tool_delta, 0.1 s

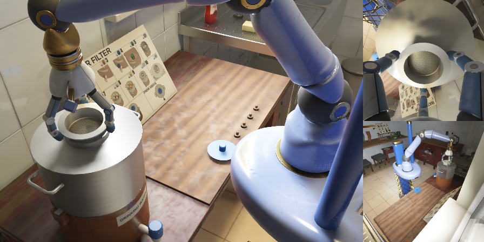R -214 462 590, 1 100 8, -95 -1 31, 103, tips 0 -61 147, 51 30 146, -50 29 146. Base. Camera 805, -1 62 79, 100 1 0

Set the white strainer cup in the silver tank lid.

R499500501503505500485t500505500i494497500m506496500 B500500500
